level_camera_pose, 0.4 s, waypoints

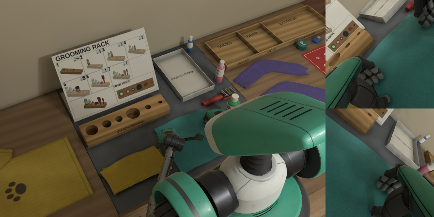R 244 1256 924, 1 100 2, -46 -1 89, 38, tips 15 20 124, 21 73 125, 4 73 125, -13 73 122, -28 75 109. L 71 1256 828, 4 100 2, 19 1 -98, 37, tips 15 -21 125, 21 -73 125, 4 -72 125, -13 -73 122, -27 -75 109. Base. Camera 1272, 2 77 63, 100 -3 0
R561814481501600502454499589038t500500500i500500500m500500500r500500500l500500500 L518814457504600502519501402037t500500500i500500500m500500500r500500500l500500500 B500500500

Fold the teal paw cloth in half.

R561815481502600501454500589019t501500500i500492500m500491500r500490500l501491500 L518815457505600501519501402000t505452478i499526492m500515495r500507500l500507500
